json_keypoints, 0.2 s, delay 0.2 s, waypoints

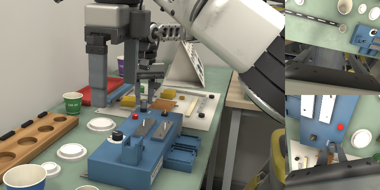R 406 -90 917, -2 0 -100, 87 49 -2, 27. L 302 394 1112, 0 0 -100, 0 -100 0, 110. Base. Camera 122 837 1261, 28 -90 -32, -95 -31 4
{"right": {"points": [408.0, -89.9, 1037.4, 385.1, -101.3, 917.8, 426.1, -78.5, 917.0]}, "left": {"points": [302.3, 393.6, 1232.2, 302.4, 328.5, 1112.3, 302.3, 458.5, 1112.1]}, "base": [0.0, 0.0, 0.000]}

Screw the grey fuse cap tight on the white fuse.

{"right": {"points": [408.0, -89.6, 1037.7, 388.6, -98.8, 918.2, 421.9, -80.5, 917.4]}, "left": {"points": [302.2, 393.3, 1232.7, 302.2, 328.2, 1112.8, 302.1, 458.2, 1112.7]}, "base": [-0.2, 0.1, 0.000]}
